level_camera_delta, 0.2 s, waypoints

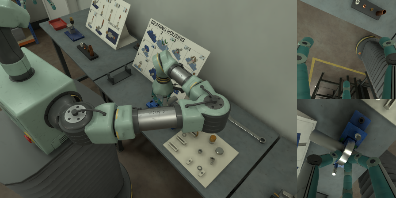R 66 703 604, 3 100 2, -76 4 -64, 9, tips 0 -20 147, 5 7 143, -6 7 143. L -584 468 1065, 0 100 0, 100 0 4, 142, tips 0 82 147, 71 -41 147, -71 -41 147. Base. Camera 792, 0 75 67, 100 0 0

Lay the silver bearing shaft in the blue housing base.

R499508498499500501491t500523488i484487486m516487487 L499500499 B500500500
